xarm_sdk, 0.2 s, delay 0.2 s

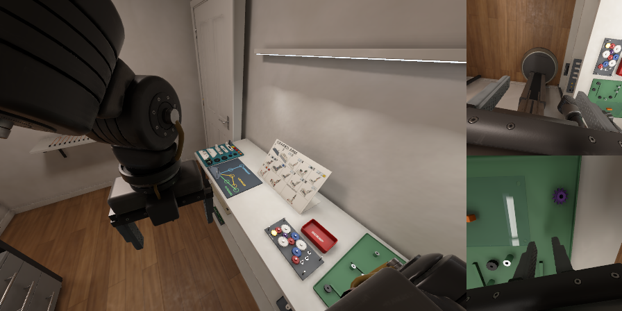R -6 -503 65, 1 0 -100, -34 94 -1, 26. L 316 -1 536, 0 0 -100, 0 -100 0, 110. Base. Head -23 34. Camera 132 -34 799, 76 -32 -57, -39 -92 0
right.set_servo_cartesian([-6.0, -502.6, 64.5, -179.7, 0.3, -160.4])
right.set_gripper_position(200)
left.set_servo_cartesian([316.3, -1.0, 536.4, 180.0, 0.1, 0.1])
left.set_gripper_position(850)
base.move(0.0, 0.0, 0.0)
head.move(-22.8, 34.4)

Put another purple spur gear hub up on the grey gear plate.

right.set_servo_cartesian([-74.4, -483.9, 56.5, -180.2, 0.0, -166.6])
left.set_servo_cartesian([316.4, -1.4, 536.6, 180.0, 0.0, 0.2])
base.move(-0.1, 0.0, 0.0)
